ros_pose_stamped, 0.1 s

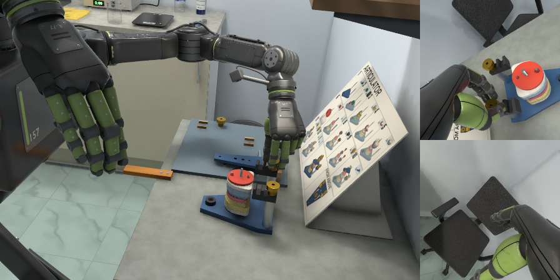R 356 -310 378, 0 0 -100, 86 -51 0, 96, tips 15 -12 123, 21 106 124, 4 106 125, -13 107 122, -28 104 102. L 571 134 122, 1 0 -100, -32 95 0, 11, tips 28 -35 123, 23 -61 125, 5 -62 125, -10 -43 56, -22 -42 51. Base. Camera 583 -726 645, -16 85 -49, 97 22 7
right_pose: {position: {x: 0.3565, y: -0.3100, z: 0.3782}, orientation: {x: 0.868, y: 0.497, z: 0.000, w: 0.000}}
right_gripper: {position: 0.0960}
right_thumb: {thumb_x: 0.0150, thumb_y: -0.0120, thumb_z: 0.1231}
right_index: {index_x: 0.0211, index_y: 0.1057, index_z: 0.1242}
right_middle: {middle_x: 0.0040, middle_y: 0.1062, middle_z: 0.1253}
right_ring: {ring_x: -0.0125, ring_y: 0.1067, ring_z: 0.1216}
right_little: {little_x: -0.0281, little_y: 0.1044, little_z: 0.1022}
left_pose: {position: {x: 0.5706, y: 0.1338, z: 0.1224}, orientation: {x: -0.164, y: 0.987, z: -0.001, w: 0.005}}
left_gripper: {position: 0.0112}
left_thumb: {thumb_x: 0.0284, thumb_y: -0.0355, thumb_z: 0.1225}
left_index: {index_x: 0.0230, index_y: -0.0609, index_z: 0.1248}
left_middle: {middle_x: 0.0053, middle_y: -0.0624, middle_z: 0.1246}
left_ring: {ring_x: -0.0100, ring_y: -0.0431, ring_z: 0.0558}
left_little: {little_x: -0.0218, little_y: -0.0417, little_z: 0.0509}
base: {forward: 0.0000, left: 0.0000, turn_left: 0.000}

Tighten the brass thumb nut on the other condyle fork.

right_pose: {position: {x: 0.3567, y: -0.3097, z: 0.3787}, orientation: {x: 0.868, y: 0.497, z: 0.000, w: 0.001}}
left_pose: {position: {x: 0.5726, y: 0.1363, z: 0.1224}, orientation: {x: 0.049, y: 0.999, z: -0.001, w: 0.004}}
left_gripper: {position: 0.0003}
left_thumb: {thumb_x: 0.0178, thumb_y: -0.0432, thumb_z: 0.1205}
left_index: {index_x: 0.0223, index_y: -0.0562, index_z: 0.1234}
left_middle: {middle_x: 0.0055, middle_y: -0.0562, middle_z: 0.1221}
left_ring: {ring_x: -0.0102, ring_y: -0.0434, ring_z: 0.0556}
left_little: {little_x: -0.0213, little_y: -0.0410, little_z: 0.0509}
base: {forward: 0.0000, left: -0.0001, turn_left: 0.000}
